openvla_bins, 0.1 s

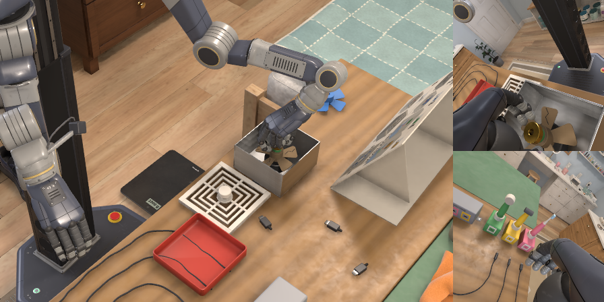R -292 159 1431, -2 68 73, 61 59 -53, 62, tips 14 8 125, 21 85 125, 4 86 125, -12 86 122, -28 88 109. L 130 -20 1909, -2 69 73, 95 -21 23, 38, tips 14 -20 124, 24 -73 125, 6 -74 125, -10 -40 66, -22 -39 60. Base. Camera 1465, 2 -68 -73

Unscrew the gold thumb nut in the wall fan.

128 128 128 128 128 128 166 128 128 128 128 128 128 128 128 128 128 128 128 128 128 128 128 128 128 127 146 147 102 128 128 128 128 128 128 128 128 128 128 128 128 128 128 128 128 128 128
